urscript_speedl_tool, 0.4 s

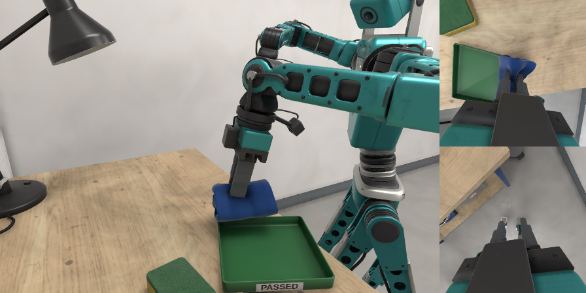R 116 200 972, -21 98 -2, -1 2 100, 34. L 33 262 510, -21 98 -2, -13 0 99, 15. Camera 354, 0 33 94, 100 0 0

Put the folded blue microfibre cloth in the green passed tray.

speedl(in_tool([0.000, 0.000, 0.000, 0.00, 0.00, 0.00]), a=5) # right
rq_move(164) # right
speedl(in_tool([-0.064, -0.168, 0.006, -0.03, 0.01, 0.14]), a=5) # left
rq_move(233) # left
